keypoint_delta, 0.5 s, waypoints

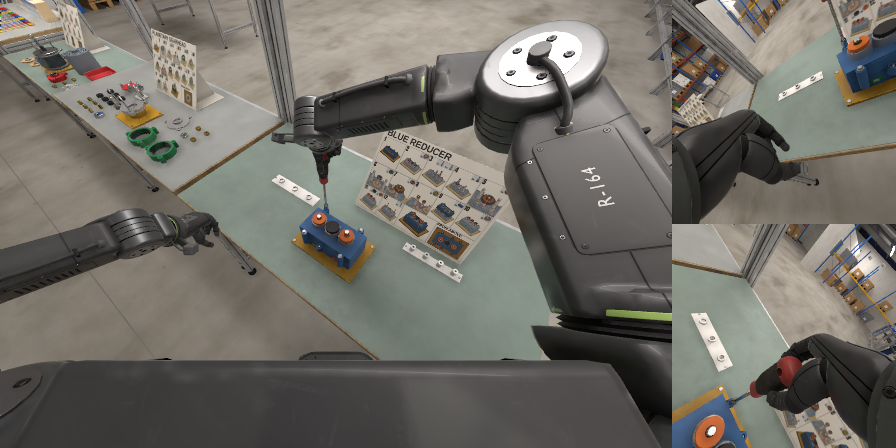R -32 405 464, 0 100 0, 21 0 98, 30, tips 12 18 104, 20 63 105, 5 58 105, -8 34 47, -18 35 43. L -321 509 296, 0 100 0, -17 0 -99, 10, tips 13 -24 105, 13 -56 106, 5 -37 62, -9 -34 55, -18 -33 50. Base. Head 0 56. Camera 1551, 0 83 56, 100 0 0

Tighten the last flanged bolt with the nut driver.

R500500500554499510448500489t500495500i500501500m500506500r500499505l501498506 L500500500499500496502500504t500500500i500500500m500501499r500500500l500500500 B500500501 E499500
